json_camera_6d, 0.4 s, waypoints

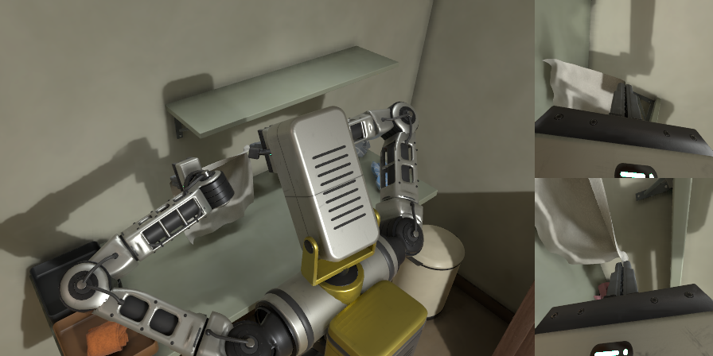R -31 -80 1150, -54 -9 84, -26 -93 -26, 2. L -217 6 1039, -54 -8 84, -27 -93 -26, 2. Base. Camera 917, 0 -80 -60
{"right": {"position": [-0.031, -0.080, 1.150], "rotation": [-0.800, 0.364, -0.477, -0.264, -0.928, -0.264], "gripper": 0.002}, "left": {"position": [-0.217, 0.006, 1.039], "rotation": [-0.796, 0.367, -0.482, -0.267, -0.927, -0.264], "gripper": 0.002}, "base": [0.000, 0.000, 0.000]}

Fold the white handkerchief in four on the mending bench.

{"right": {"position": [-0.031, -0.081, 1.150], "rotation": [-0.798, 0.365, -0.480, -0.262, -0.927, -0.268], "gripper": 0.005}, "left": {"position": [-0.217, 0.005, 1.037], "rotation": [-0.794, 0.367, -0.485, -0.264, -0.926, -0.268], "gripper": 0.000}, "base": [0.000, 0.000, 0.000]}
